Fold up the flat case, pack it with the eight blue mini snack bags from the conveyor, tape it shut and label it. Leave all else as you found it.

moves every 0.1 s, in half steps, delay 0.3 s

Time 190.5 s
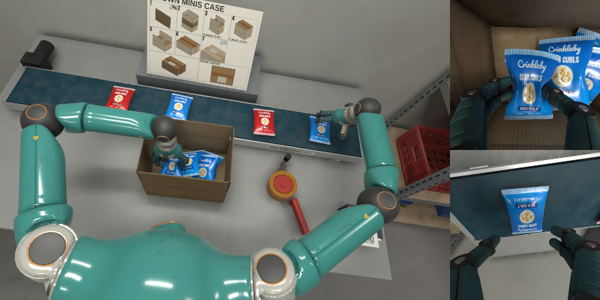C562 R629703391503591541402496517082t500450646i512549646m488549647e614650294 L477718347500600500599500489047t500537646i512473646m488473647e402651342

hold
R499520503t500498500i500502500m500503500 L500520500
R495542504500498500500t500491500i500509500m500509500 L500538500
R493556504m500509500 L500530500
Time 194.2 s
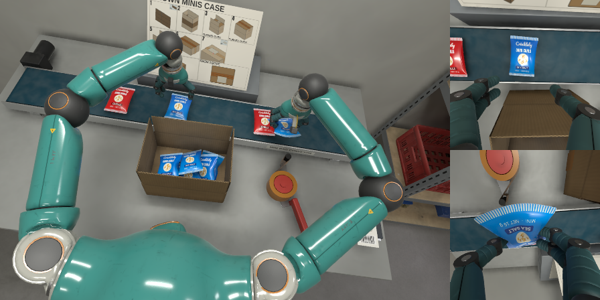C562 R566677369502599516401500513046t500464645i512528646m488526646e607637301 L479691403502599514599500485082t500550646i512451647m488451646e423641345

R379486454490498501500 L503526516
R378496452490500501500 L499512504503500501500
R379500454492500502500t500500501 L500502500
R388504458492498502500e435486541
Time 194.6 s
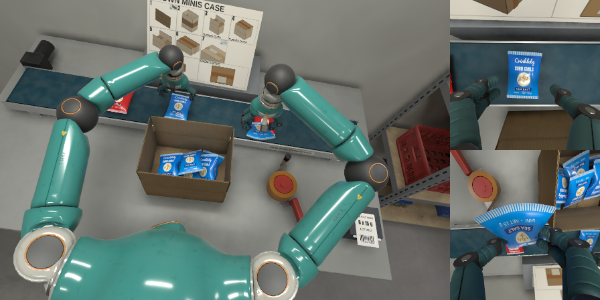C562 R544672361501600508401500512045t500464645i512528646m488526647e599633308 L479702410502598520599501484082t500550646i512451647m488451646e424647346

R431502474e457488524
R476500491498500501500t500501499
hold
hold
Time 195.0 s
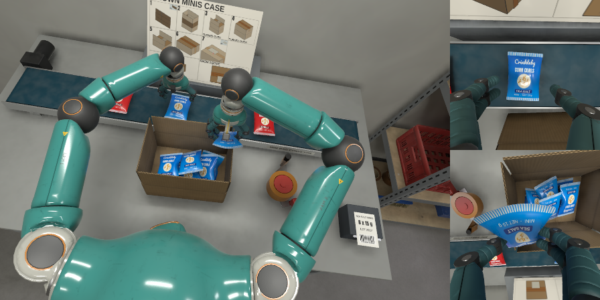C562 R519672352501600502401500511047t500463646i512528646m488526647e586631318 L479703410502598521599502483082t500550646i512451647m488451646e425648346

Rt500501500
hold
hold
R469538489498500501500 L499520503t500508500i500492500m500492500
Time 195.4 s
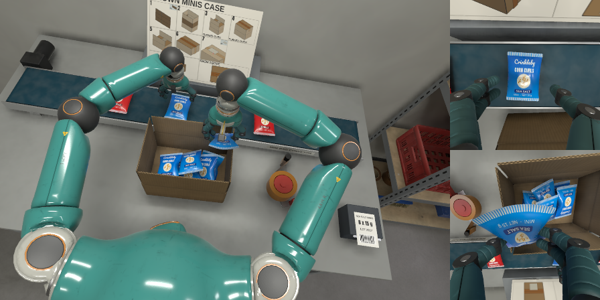C562 R518672351500600502401500511047t500463645i512528646m488526647e584630319 L479703410502598521599502483082t500550646i512451647m488451646e425648346

R443580478496500501500 L499544504t500509500i500491500m500491500
R455612483 L497562505
R484622495 L495562506
R499624498e505560509 L499556504
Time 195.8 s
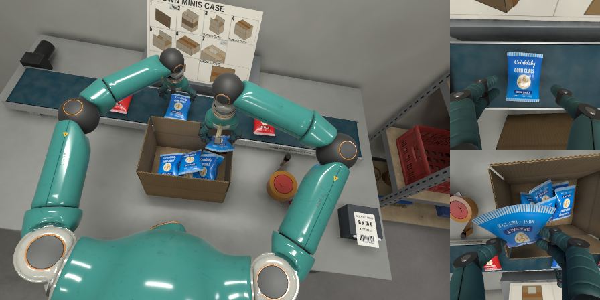C562 R512680349500600500401500511047t500463645i512527646m488526647e581634322 L479707410502598521599502483093t500556646i512445647m488445647e425650346

R500618500e504558507 L501544502
R500592500e501546504 L499526503
R500560500
R500530500 L500498500
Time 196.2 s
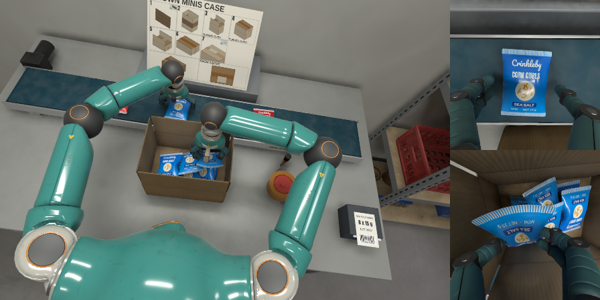C562 R510707348500600500401500511047t500463645i512527646m488526647e580647325 L479719411502598521599502483099t500559646i512442647m488442646e425656346

hold
hold
R500500500
hold
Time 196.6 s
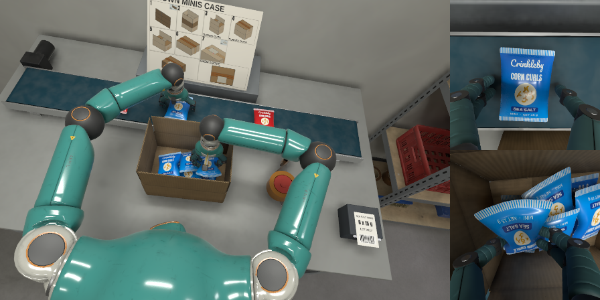C562 R510715348500600500401500511047t500463645i512527646m488526647e581651325 L479720411502598521599502483099t500559646i512442647m488442646e425657346

hold
hold
hold
Rt500501500i500501500m500502500 Lt500489500i500508500m500509500
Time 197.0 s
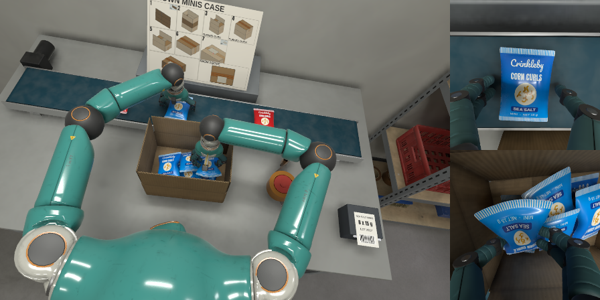C562 R510715348500600500401500511047t500463645i512527646m488526647e581652325 L478720411502598521599502483099t500559646i512442647m488442646e425657346

R500494500t500495500i500509501m500510501 Lt500486500i500512500m500513500
R500472500t500489500i500518500m500519500 Li500512500m500513500
R500446500t500488500i500519500m500521500 Li500512500m500512500
R500414500t500491500i500516499m500518499 Li500511500m500505500
R500388500t500496500i500507499m500509499 L500496500t500497500i500505500m500505500
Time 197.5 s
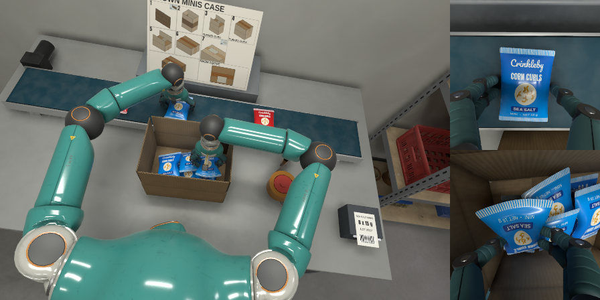C562 R510713348500600500401500511060t500458646i512536647m488534647e581650325 L478720411502598521599502483077t500547646i512452647m488453646e425657346

R502376499497504499500m500503500e493432492 L500474500t500494500i500505500m500505500
R505380496495512497500m500499500e489432491 L499446498t500502500i500502500m500502500
R515406487487534498500m500499500e498450488 L500414487497500499500t500498500i500506500m500505500
R526436477477558499500e510472486 L500394473494498500500t500494499i500509499m500508499
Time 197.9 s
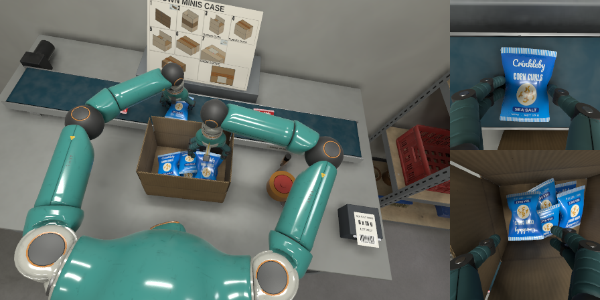C562 R510690348500600500401500512083t500450646i512550646m488550646e580639324 L478718411502598521599502483067t500544646i512460647m488460646e425655346

R534466475472570498500e524484482 L500384460492498500500t500490499i500509499m500509499
R534486475470574497500e529492480 L499388450488498502500t500491499i500508499m500508499
R533496473470574497500 L498392440487496500500t500492499i500507499m500507499
R533496473470574497500 L498402427487496500500t500495500m500505500
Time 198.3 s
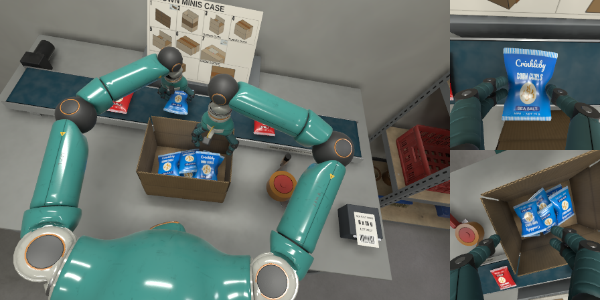C562 R515675343498599486412505547082t500450646i512549646m488549646e582631320 L478696406502598518599501484056t500540645i512468646m488466646e422644345

R535498470470574497500 L496434407488498502500t500497500i500504500
R537494470470574497500 L496458388490498501500
R535496470472574496500 L496482380490498501500t500499500e450482487
R535496472472574496500e554496445 L494496376490498503500e453484485
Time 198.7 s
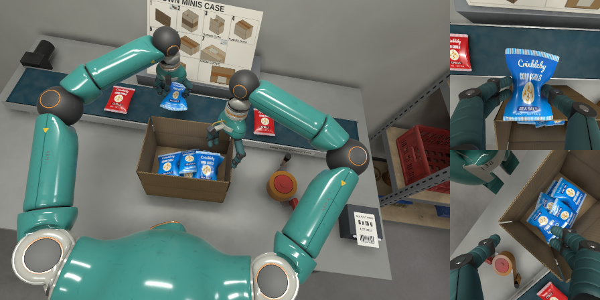C562 R522674337486594468451522584082t500450646i512549646m488549646e591631314 L478676390501600510599500487047t500535645i512472646m488471646e417634343

R537496470470574497500e555492436 L496506375490498503500
R537494470470572499500 L498514379490498501500i500501500
R535496470472570498500 L498548400492498500500t500499500
R531498473474566498500 L498586427m500501500
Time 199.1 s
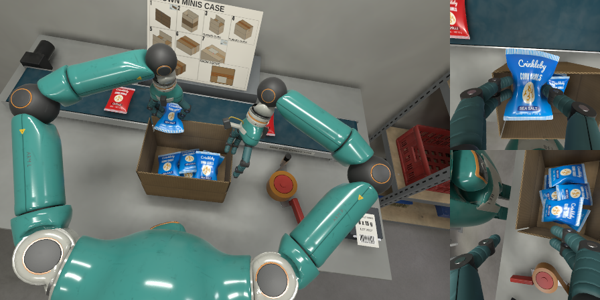C562 R529673330467586461502542591082t500450646i512549646m488549646e603631303 L477674363500600504599500488046t500536645i512473646m488471646e407630340

R525496480479552498500 L498610461t500499500
R517496486485534498500 L500618487496500499500t500499500
R508498493491518499500 L500622500
R501500497 L501614502t500499500e500556508
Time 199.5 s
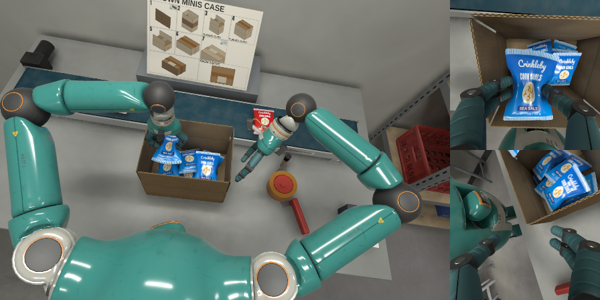C562 R535672325451580465540556573082t500450646i512549646m488549646e612631291 L477687347500600502599500489047t500536645i512473646m488471646e403634339

L500588500
L502558499
L502528499
Li500501500
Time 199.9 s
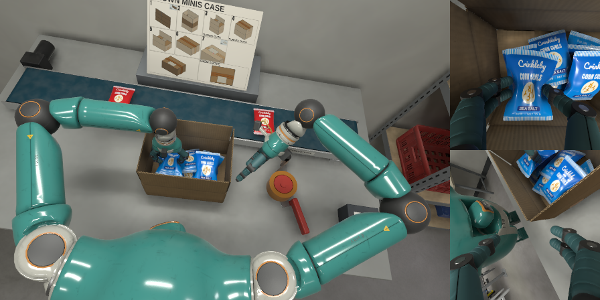C562 R537672323448578467548559565082t500450646i512549646m488549646e614631285 L477714347500600500599500489047t500537646i512473646m488471646e402649342

hold
hold
Lm500500501
hold
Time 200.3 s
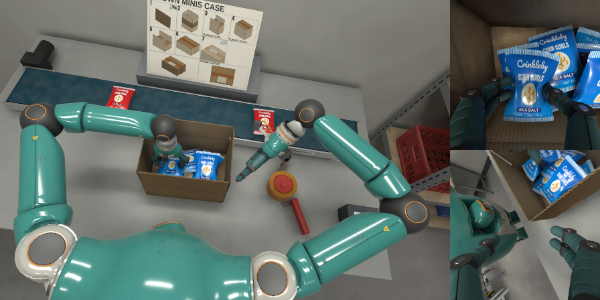C562 R537672323448579467548559565082t500450646i512549646m488549646e614631285 L477717347500600500599500489047t500537646i512473646m488471646e402651342

Lm500501500
hold
Rt500495500i500504500m500504500 Lt500499500i500501500
Rt500487500i500512500m500512500 Lt500503500i500496500m500496500
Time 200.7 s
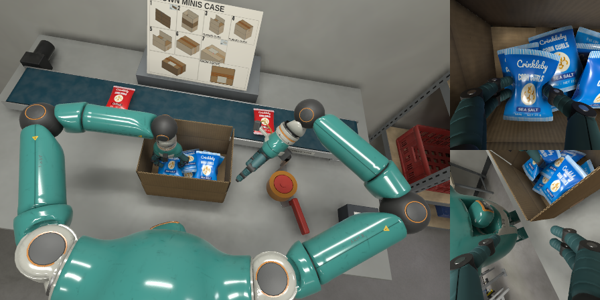C562 R537672323448579467548559565082t500450646i512549646m488549646e614631285 L477717347500600500599500489048t500537646i512472646m488470647e402651342

Rt500480500i500517501m500520500 L500494500t500509500i500486500m500487500
Rt500481500i500519500m500519500 L500474500t500512500i500480500m500482500
Ri500514500m500514500 L500450500t500511500i500483500m500484500
Rt500493500 L500420500t500506500
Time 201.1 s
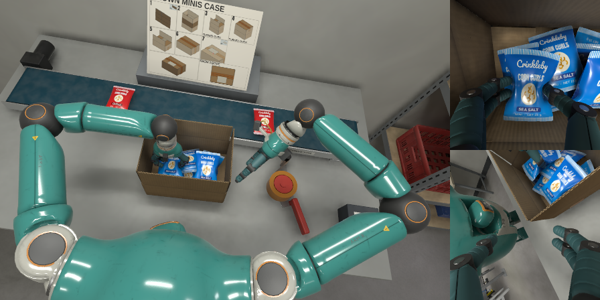C562 R537672323448579467548559565105t500438646i512560647m488560647e614631285 L477717347500600500599500489056t500540646i512468647m488466647e402651342

Rm500502500 L498396501m500496500
Rt500499500 L498382501
L497384503499496498500e496440487
L480394517502480487500e467448475
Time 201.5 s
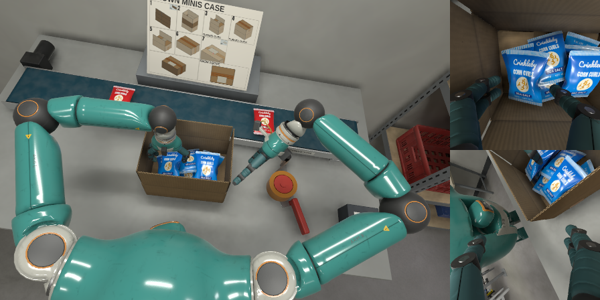C562 R537672323448579467548559565126t500424646i512574647m488574647e614631285 L477700347500600500599500489081t500550646i512452647m488451647e402642341

L462412531502464474500
L445444545501450462500
L437476553501442458500
L435490554503440455500
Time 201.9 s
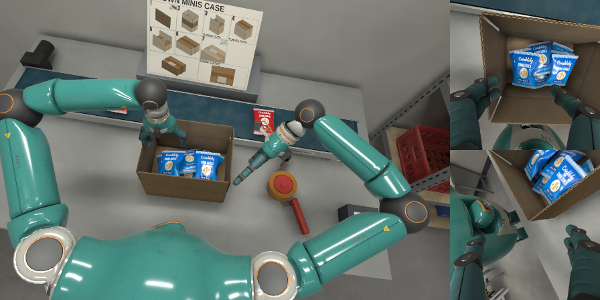C562 R537672323448578467548559565126t500425646i512574647m488574647e614632285 L473677351510599502599490503082t500550646i512451647m488451647e394632336

L437492553505440455500
L438492551505440456500
L444492549504444459500
L457494537502458468500
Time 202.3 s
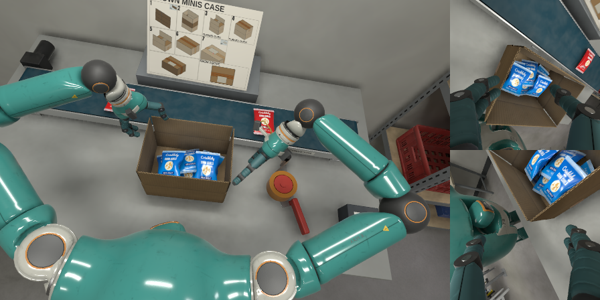C562 R537672323448579467548559565126t500425646i512574647m488574647e614632285 L461673361536592513584462539082t500550646i512451647m488451647e377635325

L472498524502472479500
L487500512501486489500
hold
hold
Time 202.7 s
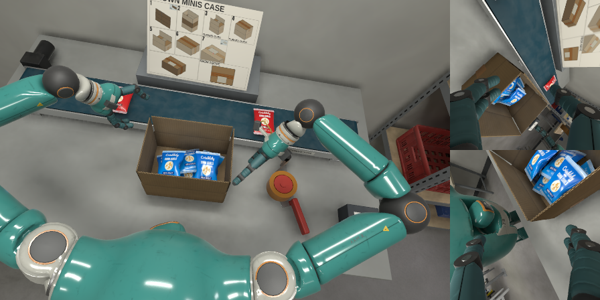C562 R536672323448579467548559565126t500425646i512574647m488574647e614632285 L451672370551580531552442563082t500550646i512451647m488451647e362637310

L500500500
Lt500504500i500496500m500496500
Lt500512500i500488500m500488500
R496504501 L504504499t500520500i500481500m500481500
R481520506500498500500 L517520495500498500500t500518501i500483501m500483501e507498508
R461538510500496500500 L533538492500494500500i500487500m500487500
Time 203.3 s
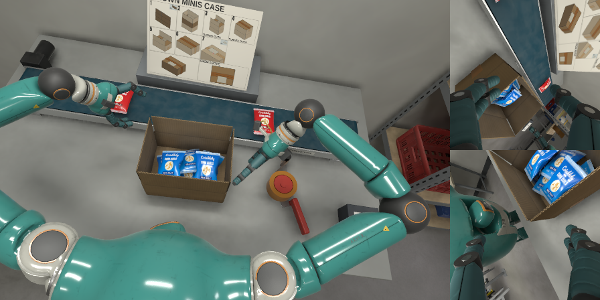C562 R537672323448579467548559565126t500425646i512574647m488574647e614632285 L450671372552578533548441565086t500552646i512449647m488449647e360637307

R441546512500496500500 L555544489500494500500t500506499i500493499m500493499
R426544513500496500500e465508561 L570544489500496500500t500504499
R417532509e460502561 L579532490500498500500t500503499
R416522507 L584524493i500499500m500499500
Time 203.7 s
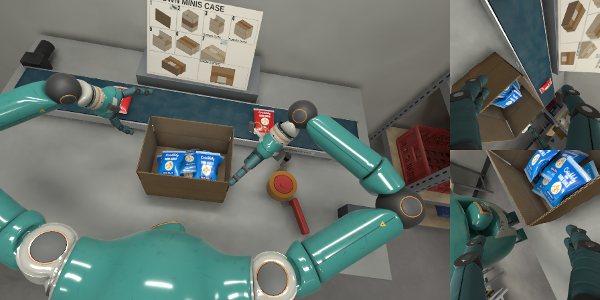C562 R531677325449579466547559566126t500425646i512574647m488574647e611633293 L455677370551579535546441566126t500572647i512428647m488428647e363639312

R418532505 L582532493
R425546507 L575546493
R439558505i500496502 L561558495e547528542
R455562504501500502500i500494502 L545562496m500504502e537528530
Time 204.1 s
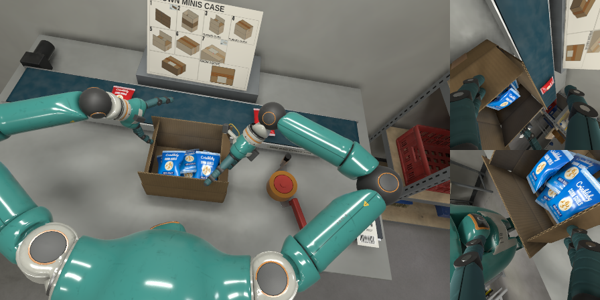C562 R513684327450579465546559566126t500425646i512577646m488574647e602635305 L472684368551579535546441566126t500576646i512426646m488424646e373643325

R471550503500504500500 L528552495499504498500m500505502
R487538504498510501500i500495502 L515538495500510500500m500505502
R500520506500516500500i500500501 L500522494503516501500m500502500
R511510507499522498500i500501499 L491510492503522501500m500499500
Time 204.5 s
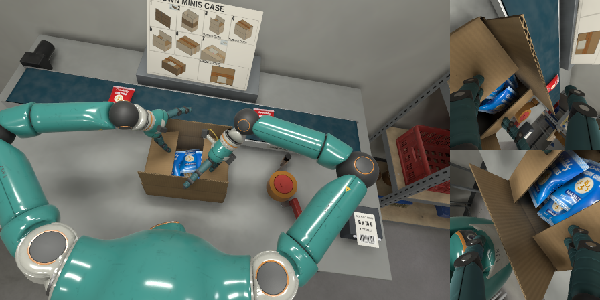C562 R501696328450579466547558566126t500425646i512574646m488575646e596639313 L484695367551579534547441566126t500576646i512426647m488424646e381648332

R515504508499526496500i500502499 L485504492501524504500
R516502512499528496500i500501499 L482504491499526504500
R519502513499530496500t500501500 L482504491499530504500t500499500i500496499
R519504513501532496500m500505498 L482504491499532504500i500495498
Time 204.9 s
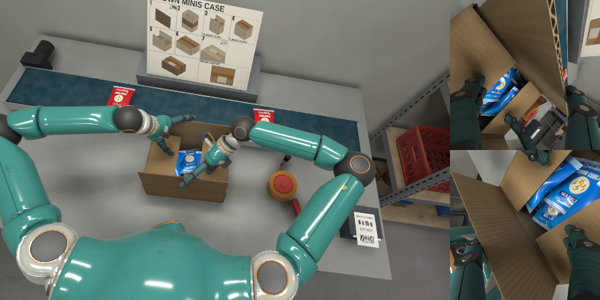C562 R501699329447580471554558561126t500424646i512573647m488572647e597639312 L484699366553580529555442560126t500576646i512428647m488427647e381650331

R519504515500532494500t500502500m500506497e512480479 L484506488500530506500t500497501i500494498
R517504515495530491500t500503501m500508497e508474485 L483506486502530508500i500493497
R516504518489524487500t500504501m500510496e492480502 L484506484508524512500i500492497
R514504519482516483500m500511496 L486508483516516518500t500496501i500491496
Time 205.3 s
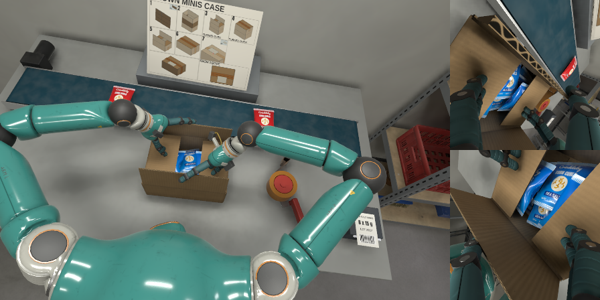C562 R504699332444581484567556548126t500423645i512574647m488569648e601637308 L482699363555582517568444548126t500577645i512430648m488426647e378649330

R514504519477512480500t500504502m500511496 L486508483521512521500t500496502i500490496
R514504519480510477500t500504502m500512496 L486508483519510521500t500495502
R517500515497512476500t500505502m500510496 L483500486503510524500i500501500m500499499e515476508
R523496512511514474500t500506503i500504499m500501500 L479494488488512527500t500491504i500504502e525474513
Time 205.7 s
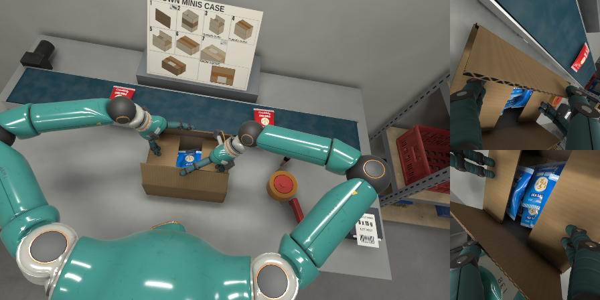C562 R506700334450586487579551533126t500423644i512574646m488569648e599632308 L479699360550586514579449533126t500577644i512429648m488426647e379648330

R526490511521512474500t500508504m500495502 L476492489477512528500t500490505i500504502e530478516
R529490512527512473500t500510505m500494503 L473492488471512528500t500488505
R531494513528512470500t500512505m500495502 L471498486472514530500t500487505
R533502517526512469500t500513505 L470504484472514530500t500486505i500501500
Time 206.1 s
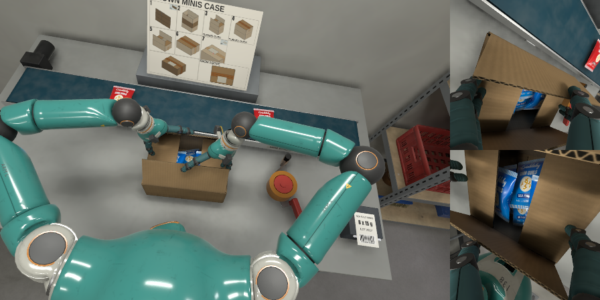C562 R510699337466593489590535526126t500419643i512574647m488580644e594625310 L475699358534593512590464526126t500581643i512424646m488426647e384642332

R526522523526510475500t500514505 L474524479472510525500
R521544527528508481500 L481546474472506519500t500488504
R514554523520504485500t500512504 L488556476480504515500
R507548517509502489500t500511504 L493550483489502512500
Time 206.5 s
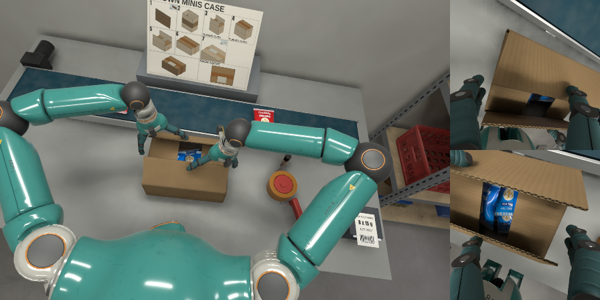C562 R515698339482598508596515525126t500421644i512575647m488575647e592619308 L470698356518598493596484525126t500577645i512426647m488426646e389641335

R507532510503502491500 L494534489494502508500
Lt500492503
hold
Rt500507502 Lt500494502
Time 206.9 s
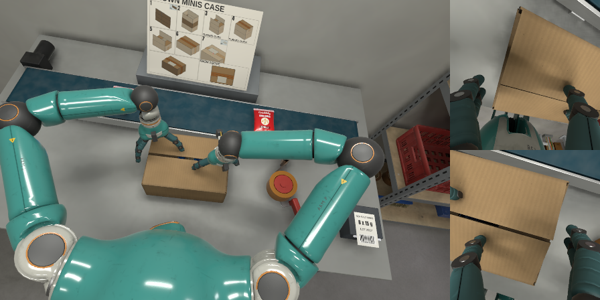C562 R517708344491597521597503524126t500427646i512575647m488574647e588621313 L468708351508597479597497524126t500573646i512426647m488426646e393646338

R505500503t500506500i500495500m500496500 L496500499t500494500i500504500m500505500
R509478501t500511499i500487500m500488500 L493480504t500489499i500512500m500512500
R513448502501502497500e509472476 L489452512i500512500m500512500
R527418498501504497500t500510499i500489499m500490499e524458455 L476424518499502503500t500490500i500511500m500511500
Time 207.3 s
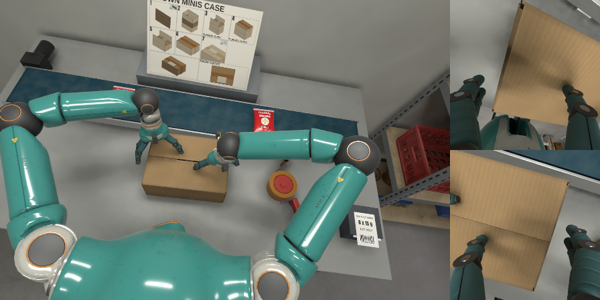C562 R517708344492597522597502524126t500428647i512574647m488574647e587621313 L468708351508597479597497524126t500572646i512426647m488426646e393646338

R538396494500502500500t500508500i500489500m500490499e540462439 L464406520497500503500t500492500i500510500m500511500
R527386498501488516500t500507500i500488500m500489500e559482427 L461408523495482497500t500494500i500504500m500505500
R504390505501474535500t500506500i500488500m500488500e562504432 L466424525492462494500t500494500i500504500m500504500
R478400517504462551500t500506500i500488500m500488500e553524450 L483454524485444492500t500502501m500503500
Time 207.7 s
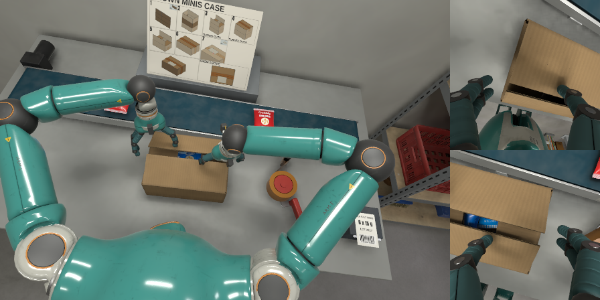C562 R521695344493597522597502523104t500439645i512559647m488560647e590616308 L464696354507597478597499523104t500561646i512441647m488440647e392642337

R465404530510454560500t500507500i500488500m500489500 L501476525484432488500t500491501i500512500m500513500
R478402536522454558500t500508500i500489500m500488500 L510492524481428487500t500498500i500502500m500501500
R499392538538456555500t500509500i500495500m500495500 L512488524483426486500t500490500i500507500m500506500
R521396533550458547500t500509500i500496500m500495500 L513490521484426488500t500502499i500496500m500495500e473494479
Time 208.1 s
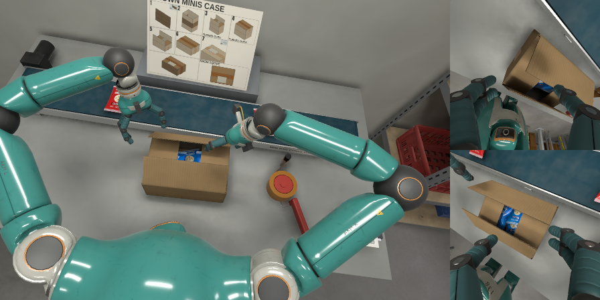C562 R518669347455587519582532548079t500448646i512543647m488544647e605618292 L460682359522594475581497559091t500556647i512448647m488449647e386636332

R536406528560462538500t500509500 L512490519484426488500
R546426521566464523500t500501500i500496500m500496500 L512490519483428486500
R554446512570466509500t500511498i500489498m500489498e524518457 L510492518486436488500
R554474504572464496500t500502500i500499500m500498500e520514458 L507494515489450491500
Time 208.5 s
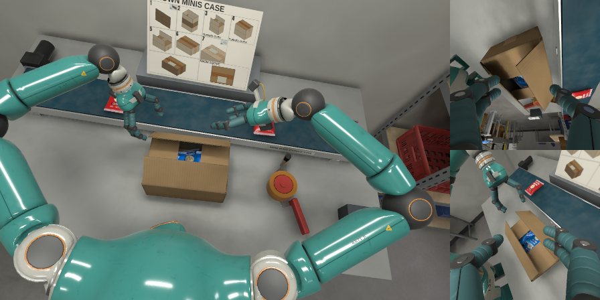C562 R521646354422558525550531581062t500458646i512537647m488537647e613627284 L463679364543588482537501593086t500553646i512449647m488449647e380635328

R551500495571464486500t500512498i500495499m500494499e516512464 L505494509492466494500
R547526489568462476500t500499501i500506501m500505501 L504498505495482497500
R541536485561466473500
R526530488536478480500
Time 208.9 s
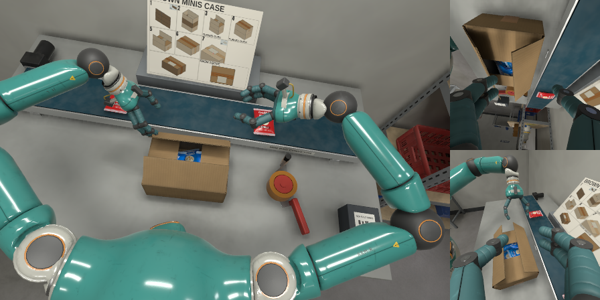C562 R531639356416545529528490595050t500464645i512531646m488531646e617629277 L465678367554584493501508600089t500554646i512448647m488448647e376635325

hold
R500502500501498497500
R498500501
hold
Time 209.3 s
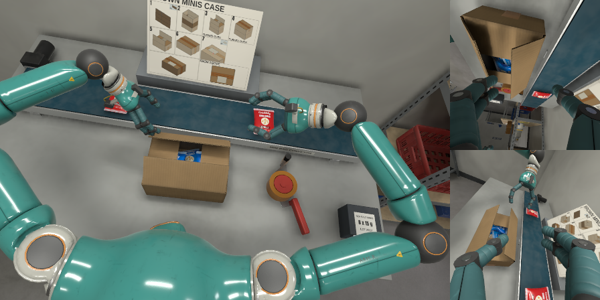C562 R538644353417548529505455589055t500464646i512536647m488535647e619632271 L465677368554584494497509600089t500554646i512447647m488448647e375634324

R500502500
R499506498501498497500
R499514496505494494500
R496520493508490491500
R497526490509488489500
